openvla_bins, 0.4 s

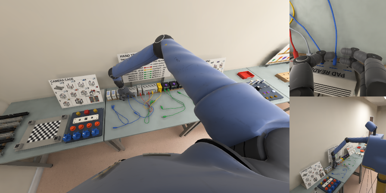R -186 20 1050, 16 58 80, -97 26 0, 13, tips 0 -19 159, 15 16 159, -15 16 160. Base. Head -12 52. Camera 882, 0 -61 -79

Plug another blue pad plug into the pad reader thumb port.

128 128 128 127 128 128 16 128 129 128 128 128 128 128 128 128 128 128 128 128 128
